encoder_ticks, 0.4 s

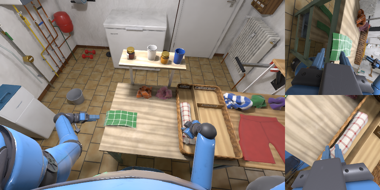R joints 10 -16 126 12 -87 -58, 411 -226 134, 40 14 -91, 72 -66 21, 18. L joints 48 20 52 49 -94 -44, 465 390 30, 38 -71 -59, 0 -64 77, 50. Torso joints 762. Base. Head 6 54. Camera 103 8 878, 58 6 -81, 10 -99 0
2161,1862,3476,2185,1058,1387,18,2593,2277,2636,2608,975,1548,50,762,0,0,2048,2113,2665

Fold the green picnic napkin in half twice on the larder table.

2161,1877,3527,2185,993,1401,18,2593,2248,2746,2615,922,1610,50,733,0,0,2048,2113,2665
